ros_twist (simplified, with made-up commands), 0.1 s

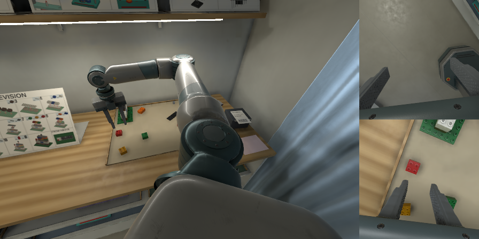R 532 -461 105, 1 -1 -100, -68 -73 0, 47. L 495 489 425, 0 0 -100, 0 -100 0, 128. Base. Head -72 41. Camera 80 -80 577, 22 -72 -66, -95 -30 0

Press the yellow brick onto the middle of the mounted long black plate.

right_twist: {linear: {x: -0.127, y: 0.203, z: -0.101}, angular: {x: -0.04, y: -0.05, z: 0.26}}
right_gripper: {position: 0.047}
left_twist: {linear: {x: 0.000, y: 0.000, z: 0.000}, angular: {x: 0.00, y: 0.00, z: 0.00}}
left_gripper: {position: 0.128}
cmd_vel: {linear: {x: 0.000, y: 0.000}, angular: {z: 0.00}}
head: {pan: 0.00, tilt: 0.00}
